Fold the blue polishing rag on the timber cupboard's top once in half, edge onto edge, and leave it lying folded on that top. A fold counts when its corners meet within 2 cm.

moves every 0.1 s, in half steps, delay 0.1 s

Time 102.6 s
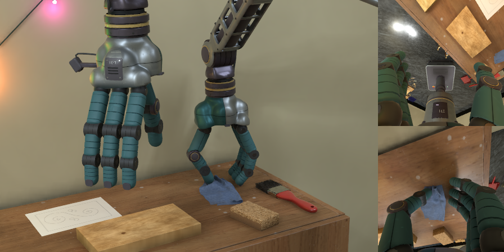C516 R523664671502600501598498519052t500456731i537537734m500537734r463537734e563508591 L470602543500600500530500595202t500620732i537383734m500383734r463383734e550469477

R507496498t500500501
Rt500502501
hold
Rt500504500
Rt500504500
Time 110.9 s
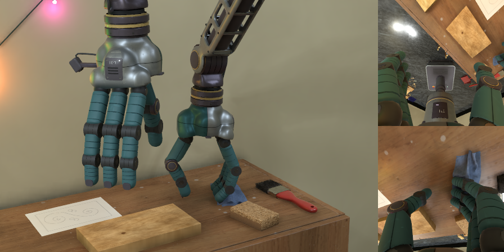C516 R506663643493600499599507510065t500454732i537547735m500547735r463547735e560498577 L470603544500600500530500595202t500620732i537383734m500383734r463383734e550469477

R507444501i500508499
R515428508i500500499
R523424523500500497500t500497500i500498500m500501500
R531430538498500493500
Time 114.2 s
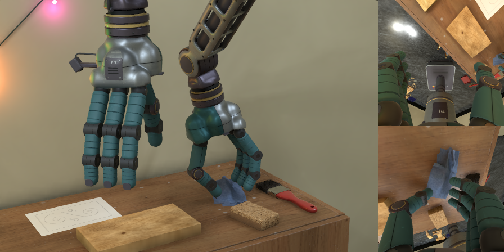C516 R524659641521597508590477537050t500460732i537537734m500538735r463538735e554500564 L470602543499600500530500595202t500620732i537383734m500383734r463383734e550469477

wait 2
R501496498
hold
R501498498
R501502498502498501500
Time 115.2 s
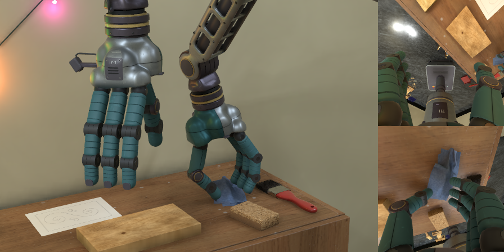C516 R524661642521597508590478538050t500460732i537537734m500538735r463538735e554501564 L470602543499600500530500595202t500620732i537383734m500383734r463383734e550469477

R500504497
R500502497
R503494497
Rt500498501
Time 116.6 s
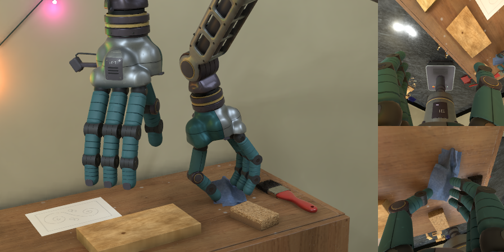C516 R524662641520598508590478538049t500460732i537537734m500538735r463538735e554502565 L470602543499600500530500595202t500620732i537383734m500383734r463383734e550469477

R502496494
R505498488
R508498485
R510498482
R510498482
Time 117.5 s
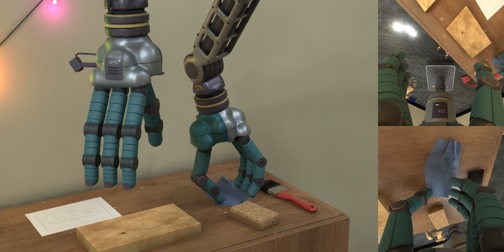C516 R526662637520598509590478538049t500460732i537537734m500538735r463538735e554499562 L470602543500600500530500595202t500620732i537383734m500383734r463383734e550469478

R507498492
R504498495
hold
hold
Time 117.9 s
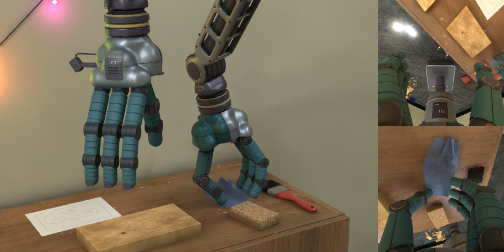C516 R527661635520598509590478538050t500459732i537537734m500538735r463538735e555498561 L470602543499600500530500595202t500620732i537383734m500383734r463383734e550469478

R501494498t500496500i500503500m500503500r500503500
R501490498t500490500i500509500m500508500r500508500
R501484498t500483500i500514500m500513500r500513500
R501478498t500483500i500517500m500517500r500517500
R502470501500504503500t500483500i500518500m500518500r500518500
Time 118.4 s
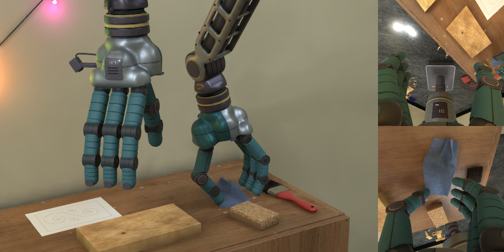C516 R527660635520598509590478538070t500448732i537547735m500547735r463547735e555497560 L470602543500600500530500595202t500620732i537383734m500383734r463383734e550469477

R499462504499506504500
R497450513498510506500
R494440522496512507500
R491438537495514512500
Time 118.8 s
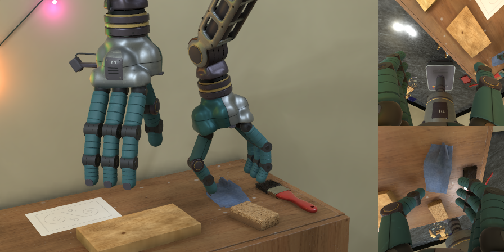C516 R526651638517598507593482532098t500435732i537562735m500562735r463562735e558492561 L470602543500600500530500595202t500620732i537383734m500383734r463383734e550469478

R489442549497516513500
R486452559497518513500
R481460561497518513500
R481468558497516513500
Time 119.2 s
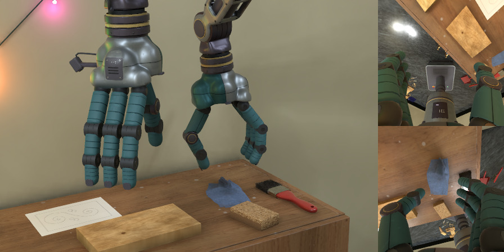C516 R523640649509600503597491521099t500435732i537562734m500562735r463562735e564486569 L470602543499600500530500595202t500620732i537383734m500383734r463383734e550469477

R485474551498514511500
R487480539499510510500
R492484527501506508500
R497490513
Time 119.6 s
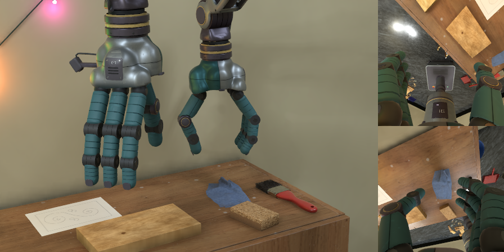C516 R519636659502600500599498512099t500435732i537562734m500562735r463562735e568487578 L470602543499600500530500595202t500620732i537383734m500383734r463383734e550469477

hold
R500496497
hold
hold
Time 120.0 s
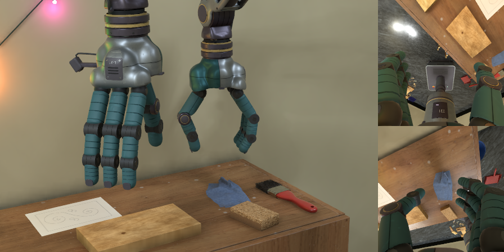C516 R519636660500600500599500511099t500435732i537562734m500562735r463562735e568487580 L470602543499600500530500595202t500620732i537383734m500383734r463383734e550469477

hold
R501496496
R501496493
hold
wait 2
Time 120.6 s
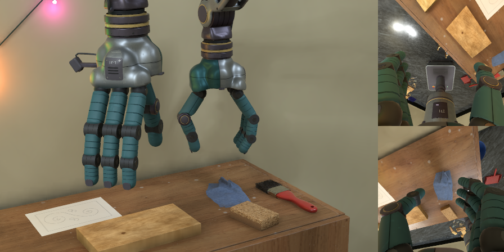C516 R518636660500600500599500511099t500435732i537562734m500562735r463562735e568487579 L470602543499600500530500595202t500620732i537383734m500383734r463383734e550469477

hold
hold
hold
hold
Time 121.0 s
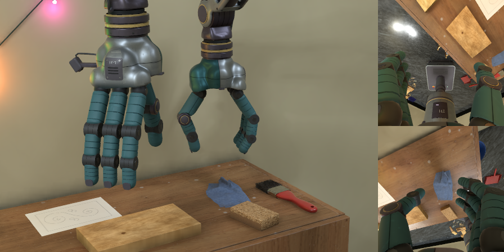C516 R518636660500600500599500511099t500435732i537562734m500562735r463562735e568487579 L470602543499600500530500595202t500620732i537383734m500383734r463383734e550469477

hold
hold
hold
hold
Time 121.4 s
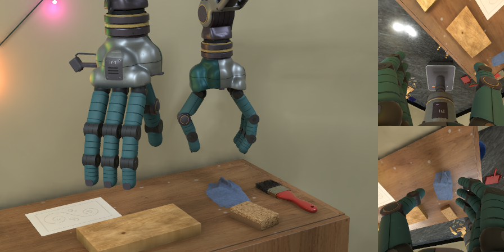C516 R518636660500600500599500511099t500435732i537562734m500562735r463562735e568487579 L470602543499600500530500595202t500620732i537383734m500383734r463383734e550469477

done
